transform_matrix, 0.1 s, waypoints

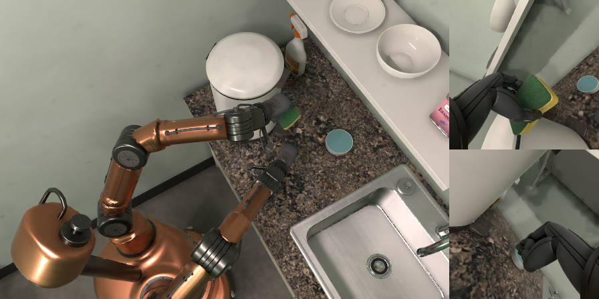R 654 102 129, 43 25 -87, 78 38 49, 0, tips 18 37 68, 14 41 105, 5 36 62, -9 34 56. L 637 135 385, 32 16 -93, -93 -15 -34, 49, tips 13 -7 105, 17 -68 106, 3 -68 105, -11 -65 102. Camera 327 -276 1354, 10 37 -92, 88 -47 -10
right matrix: -0.452 0.783 0.427 0.654 0.891 0.378 0.251 0.102 0.035 0.494 -0.869 0.129; gripper: 0.000; thumb: 0.018 0.037 0.068; index: 0.014 0.041 0.105; middle: 0.005 0.036 0.062; ring: -0.009 0.034 0.056
left matrix: 0.199 -0.927 0.319 0.637 -0.975 -0.153 0.163 0.135 -0.102 -0.344 -0.934 0.385; gripper: 0.049; thumb: 0.013 -0.007 0.105; index: 0.017 -0.068 0.106; middle: 0.003 -0.068 0.105; ring: -0.011 -0.065 0.102

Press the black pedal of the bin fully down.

right matrix: -0.491 0.763 0.420 0.670 0.870 0.406 0.279 0.149 0.042 0.503 -0.864 0.112; middle: 0.005 0.036 0.063; ring: -0.009 0.033 0.056
left matrix: 0.227 -0.914 0.338 0.633 -0.968 -0.174 0.179 0.144 -0.105 -0.368 -0.924 0.408; gripper: 0.034; thumb: 0.012 -0.012 0.105; index: 0.017 -0.067 0.106; middle: 0.003 -0.067 0.105; ring: -0.011 -0.063 0.103
